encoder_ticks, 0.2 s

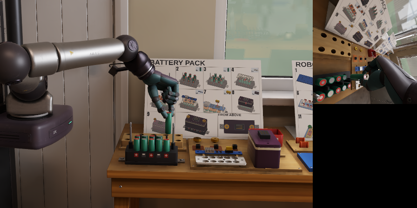R joints 71 73 104 122 -87 54 -8, 492 31 138, 34 -20 -92, 50 86 -1, 5, tips 15 32 124, 16 60 125, 7 45 63, -10 43 56, -22 42 51. Torso joints 572. Base. Camera 734 -1326 475, -20 96 -22, 98 20 1
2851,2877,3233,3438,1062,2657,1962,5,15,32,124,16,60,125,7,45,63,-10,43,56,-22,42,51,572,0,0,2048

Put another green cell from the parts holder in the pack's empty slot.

2850,2877,3228,3442,1056,2655,1966,0,16,45,120,18,47,121,7,45,63,-10,43,56,-22,42,51,572,0,0,2048
